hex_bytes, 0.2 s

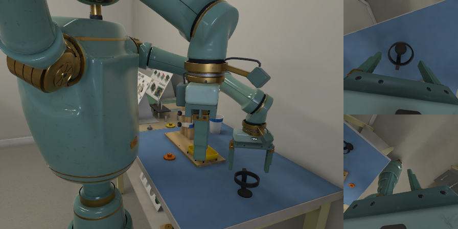R 56 187 398, 0 100 0, -21 0 -98, 36. L 251 387 687, 0 100 0, -99 0 12, 100. Base. Camera 486, 1 30 95, 100 -2 0

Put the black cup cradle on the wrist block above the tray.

800800800800800800ACF7F680192D800800800176800800800
